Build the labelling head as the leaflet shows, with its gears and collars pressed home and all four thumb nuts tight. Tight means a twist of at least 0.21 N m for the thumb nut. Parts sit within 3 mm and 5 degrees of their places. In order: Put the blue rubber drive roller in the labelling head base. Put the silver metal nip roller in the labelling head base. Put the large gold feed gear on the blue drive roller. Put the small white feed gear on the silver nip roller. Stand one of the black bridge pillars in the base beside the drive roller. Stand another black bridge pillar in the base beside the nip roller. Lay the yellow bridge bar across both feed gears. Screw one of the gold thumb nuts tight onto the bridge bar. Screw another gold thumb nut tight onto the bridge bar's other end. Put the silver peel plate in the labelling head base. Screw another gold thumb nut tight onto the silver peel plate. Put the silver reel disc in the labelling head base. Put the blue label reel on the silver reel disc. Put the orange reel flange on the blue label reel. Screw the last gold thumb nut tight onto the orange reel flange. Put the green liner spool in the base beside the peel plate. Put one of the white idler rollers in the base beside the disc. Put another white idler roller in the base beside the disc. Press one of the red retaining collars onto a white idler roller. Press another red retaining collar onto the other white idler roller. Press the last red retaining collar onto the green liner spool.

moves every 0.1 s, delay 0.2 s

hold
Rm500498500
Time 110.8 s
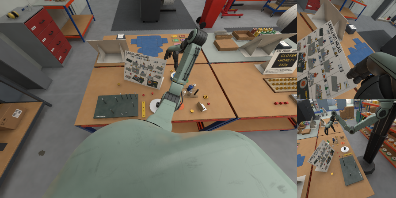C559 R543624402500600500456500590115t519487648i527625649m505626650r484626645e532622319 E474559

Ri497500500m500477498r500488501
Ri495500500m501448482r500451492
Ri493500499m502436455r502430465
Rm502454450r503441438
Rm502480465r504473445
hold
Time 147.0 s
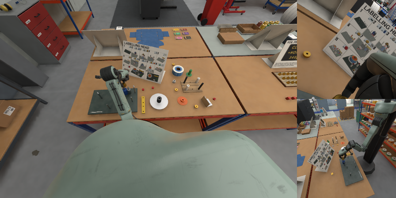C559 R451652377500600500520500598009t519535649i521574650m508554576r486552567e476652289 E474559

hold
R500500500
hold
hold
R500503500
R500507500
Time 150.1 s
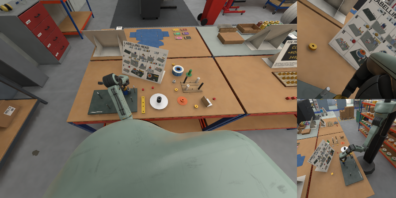C559 R450664377501600501520499598011t519534649i521574650m508554576r486552567e478655282 E474559

R500490500t500495500i499505500m500500501r500500501
R500490499t501495500i499506500m500501504r500498505
R500494500t501497500m500499505r501497508
Rt501500500m500499509r501497508
R500500500m500500505r500499507
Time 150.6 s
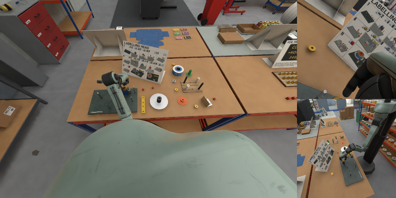C559 R450661377501600501520499598018t519530649i520580650m508554577r486551569e477655284 E474559

Rt500501500m500502505
R500498500m500500503r500500503
R501492500m500500503
R503484501
R512475504m500500502
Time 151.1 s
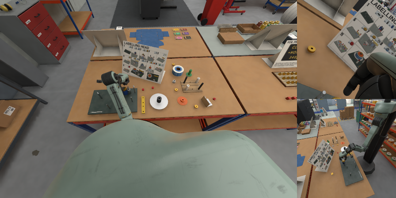C559 R450660377501600500520499598019t519530649i520582650m508554586r486548579e477654284 E474559

R524469507
R540475512m499499501
R553486516
R560498518
R563506519
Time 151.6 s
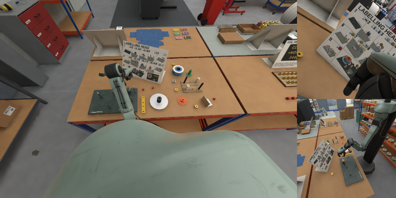C559 R461647380501600501520499598019t519530649i520582650m508553589r487548580e479651292 E474559

R563512519500500500500
R562515518
R562516518
R562516519501500500500
R561516519
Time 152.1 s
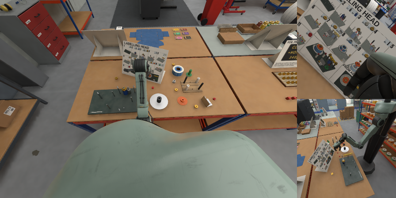C559 R496651390500600500520500598018t519530649i520582650m508552589r487548580e495650296 E474559

R561517519
R561517518
R562517518
R561520519
R559522519501500500500
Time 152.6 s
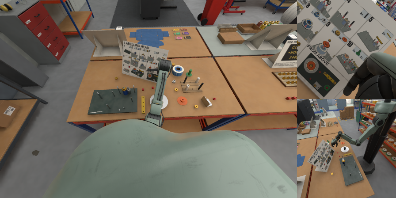C559 R530660401500600499519501598018t519530649i520582650m508552589r487548580e510647300 E474559

R552525516
R542526513
R526522508
R511516504
R502509502
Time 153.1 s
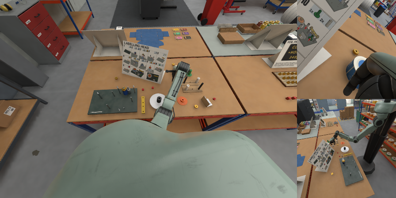C559 R561673409499600499519501598018t519530649i520582650m508552589r487548580e524639305 E473559

R500504501
hold
hold
hold
R500504502
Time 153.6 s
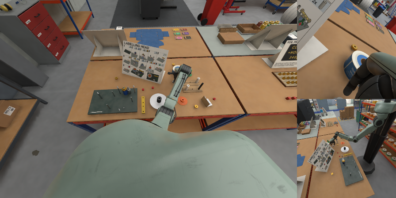C559 R564678411500600500519500598018t519530649i520582650m508552589r487548580e525639305 E474559

R501508504
R501511504
R500511502t500502500i500498500
R499507500t500505500i500495500
R500503499
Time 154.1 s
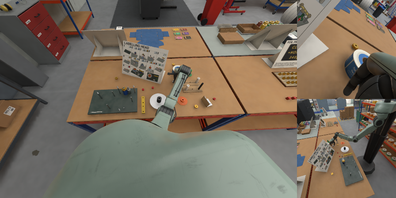C559 R565681412500600500519500598018t519530649i520582650m508552589r487548580e526639306 E474559

Rt500505500i501495500m500500501
R500501500t500504500i501495500
Rt500504500i501495500
Rt500502499i500497499
Rt501507498i501493498m500500497r500501497
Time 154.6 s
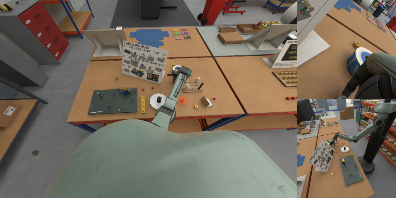C559 R565683412500600500519500598010t520535649i521577650m508552590r487548580e525639305 E474559

Rt501512496i501488496m500499496r500500496
Rm500500496
R500498500t501513497i502487496m500500496r500500497
R500495500m500500496r500500497
R500492500m500500496r500500497
R500489500m500500496r500501497
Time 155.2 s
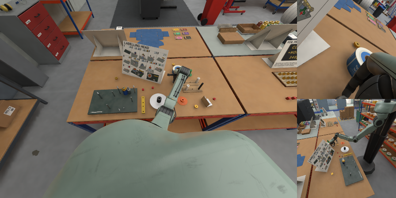C559 R565683412500600500519500598008t520536648i521575650m508552585r487549575e525639305 E474559

R498481499m500500496r500501497
R494473498
R482464494m500500497r500501497
R468459489
R454462485m500501498r500501498
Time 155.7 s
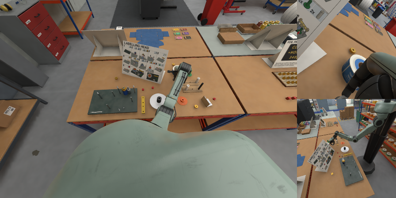C559 R563672411500600501520499598008t520536649i521575650m508552579r487549571e525638306 E474559

R445470482r500502498
R440479480
R438485480
R436489479
R435491479
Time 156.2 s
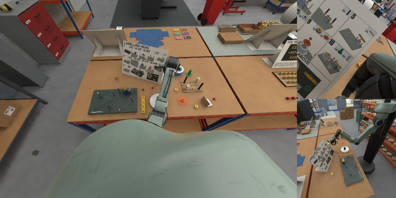C559 R535655402500600501520498598008t520536649i521575650m508553577r487552567e514644303 E474559

R436492479
R436493478
R435493478
R435493479
R436495479
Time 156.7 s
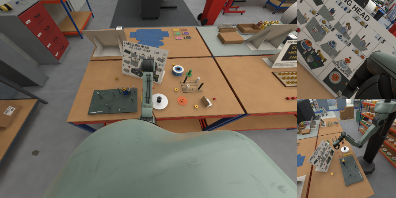C559 R499650390500600501520499598008t520536649i521575650m508553576r487552567e498650296 E474559

R436498479
R442503481
R452509484
R469512489
R485512495
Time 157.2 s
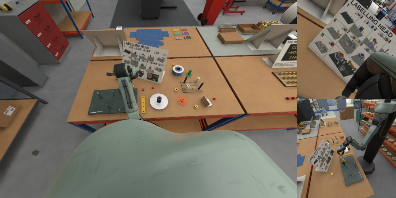C559 R466649380500600501520499598008t520536649i521575650m508553576r487552567e483652291 E474559

R495508499
hold
hold
hold
R500504499
R500508499
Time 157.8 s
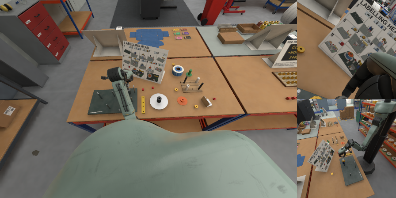C559 R459653377500600500519500598008t520536649i521575650m508553576r487552567e480654287 E473559

R499511500
R499511500
R500509500
R500506500
R500505500
